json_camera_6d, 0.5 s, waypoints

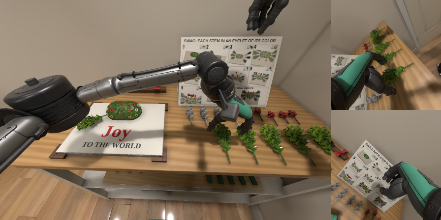R 254 -231 304, -1 66 75, -14 -75 65, 22, tips 15 29 125, 21 65 125, 4 66 125, -12 66 122, -28 68 109. L 195 61 356, 0 69 72, -100 -3 4, 85, tips 15 3 125, 24 -97 125, 6 -97 125, -10 -40 66, -21 -39 60. Base. Head 2 28. Camera 1167, -1 -72 -69
{"right": {"position": [0.254, -0.231, 0.304], "rotation": [-0.991, 0.099, -0.094, -0.136, -0.747, 0.651], "gripper": 0.022, "thumb": [0.015, 0.029, 0.125], "index": [0.021, 0.065, 0.125], "middle": [0.004, 0.066, 0.125], "ring": [-0.012, 0.066, 0.122], "little": [-0.028, 0.068, 0.109]}, "left": {"position": [0.195, 0.061, 0.356], "rotation": [-0.052, 0.723, -0.689, -0.999, -0.035, 0.039], "gripper": 0.085, "thumb": [0.015, 0.003, 0.125], "index": [0.024, -0.097, 0.125], "middle": [0.006, -0.097, 0.125], "ring": [-0.010, -0.040, 0.066], "little": [-0.021, -0.039, 0.060]}, "base": [0.000, 0.000, 0.000], "head": [0.029, 0.482]}

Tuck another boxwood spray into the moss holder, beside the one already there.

{"right": {"position": [0.253, -0.232, 0.304], "rotation": [-0.991, 0.100, -0.094, -0.137, -0.747, 0.651], "gripper": 0.022, "thumb": [0.015, 0.028, 0.125], "index": [0.021, 0.065, 0.126], "middle": [0.004, 0.066, 0.125], "ring": [-0.012, 0.065, 0.122], "little": [-0.028, 0.068, 0.109]}, "left": {"position": [0.196, 0.066, 0.361], "rotation": [-0.048, 0.725, -0.687, -0.999, -0.027, 0.041], "gripper": 0.085, "thumb": [0.015, 0.003, 0.125], "index": [0.024, -0.097, 0.125], "middle": [0.006, -0.097, 0.125], "ring": [-0.010, -0.040, 0.065], "little": [-0.022, -0.039, 0.059]}, "base": [0.000, 0.000, 0.000], "head": [0.029, 0.482]}
